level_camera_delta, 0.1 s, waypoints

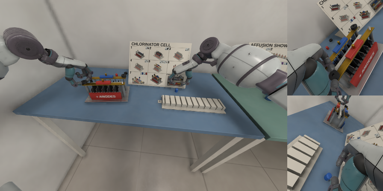R 227 358 530, 1 100 0, -99 0 17, 19, tips 25 31 133, 25 86 135, 9 54 93. L -337 301 460, 1 100 0, -45 0 -89, 12, tips 24 -35 133, 26 -79 135, 9 -55 88. Camera 414, 0 65 76, 100 0 0

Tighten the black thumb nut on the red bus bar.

R500499500500501500501t500500500i500500500m500500500 L500500500500500500488t494489497i506510496m500500500
